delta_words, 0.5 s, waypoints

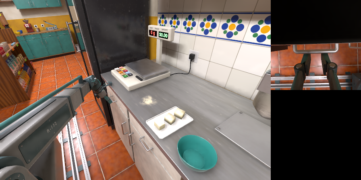R -244 605 786, 36 91 21, 51 0 -86, 22. Base. Camera 1335, -4 55 83, 100 7 0

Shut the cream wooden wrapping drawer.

R left 41 up 20 near 23 tipaway 0 open 39 B500500499
